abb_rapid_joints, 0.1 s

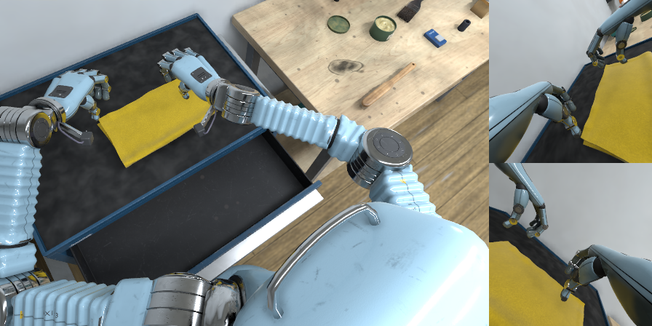R joints 84 5 -74 69 -148 34 -126, 544 347 1040, 17 22 -96, 58 76 28, 43, tips 16 59 127, 25 119 127, 6 119 127, -11 120 122, -28 123 106. L joints -13 63 35 104 71 -61 -2, 443 521 1039, 5 -1 -100, -100 -5 -5, 43, tips 16 -59 127, 25 -119 128, 7 -119 127, -11 -120 123, -27 -122 106. Torso joints 441. Camera 64 152 1709, 41 -1 -91, 17 -98 9
T_ROB_R: MoveAbsJ [84.5,5.0,-73.8,69.4,-148.5,34.5,-125.9], vmax, fine, tool0;
T_ROB_R: g_MoveTo 43.2;
T_ROB_R: Set_thumb [16.0,59.3,127.3];
T_ROB_R: Set_index [24.8,119.1,127.4];
T_ROB_R: Set_middle [6.5,118.9,127.2];
T_ROB_R: Set_ring [-11.2,120.3,122.5];
T_ROB_R: Set_little [-28.0,122.8,106.2];
T_ROB_L: MoveAbsJ [-12.7,63.1,34.6,104.2,70.7,-60.8,-2.2], vmax, fine, tool0;
T_ROB_L: g_MoveTo 43.2;
T_ROB_L: Set_thumb [16.3,-59.3,127.3];
T_ROB_L: Set_index [25.1,-119.1,127.5];
T_ROB_L: Set_middle [6.6,-118.9,127.4];
T_ROB_L: Set_ring [-11.2,-119.8,122.8];
T_ROB_L: Set_little [-27.4,-122.3,106.3];
Set_torso [441.3];

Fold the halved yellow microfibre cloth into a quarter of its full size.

T_ROB_R: MoveAbsJ [84.1,2.6,-73.4,75.4,-152.2,42.8,-121.2], vmax, fine, tool0;
T_ROB_R: g_MoveTo 43.4;
T_ROB_R: Set_thumb [15.8,59.0,127.2];
T_ROB_R: Set_middle [6.4,118.8,127.3];
T_ROB_R: Set_ring [-11.2,119.7,122.6];
T_ROB_R: Set_little [-27.9,122.1,105.9];
T_ROB_L: MoveAbsJ [-12.8,62.4,36.3,99.9,80.0,-60.7,-15.4], vmax, fine, tool0;
T_ROB_L: g_MoveTo 43.0;
T_ROB_L: Set_thumb [16.4,-59.3,127.3];
T_ROB_L: Set_index [24.8,-118.8,127.5];
T_ROB_L: Set_middle [6.4,-118.6,127.5];
T_ROB_L: Set_ring [-11.2,-119.7,122.6];
T_ROB_L: Set_little [-27.3,-122.3,106.1];
